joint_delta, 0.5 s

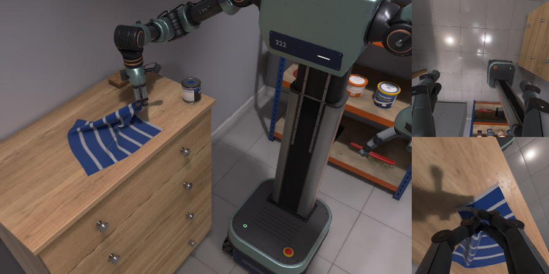R joints 9 55 114 61 -110 -39, 423 -413 102, 2 1 -100, 49 87 2, 0, tips 0 -7 145, 12 4 147, -12 4 147. L joints -7 141 118 -45 61 -70, 412 362 286, 0 0 -100, 0 -100 0, 126, tips 0 75 145, 12 -74 147, -12 -74 147. Torso joints 811. Camera 1059 356 854, -58 -45 -68, -60 80 -1

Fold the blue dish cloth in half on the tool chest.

R432391533375498374500t500519490i500485493m500483491 L499500499501500499500
